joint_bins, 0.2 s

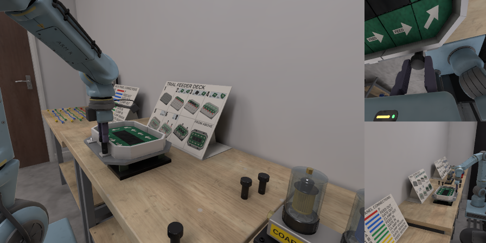R joints -38 -4 -3 128 -18 66 -160, 302 172 119, -1 -1 -100, -5 -100 1, 27. Torso joints 381. Base. Camera 124 -380 315, 64 73 -26, 75 -66 2

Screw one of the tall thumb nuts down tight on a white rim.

129 128 130 128 128 128 148 0 128 128 128 128
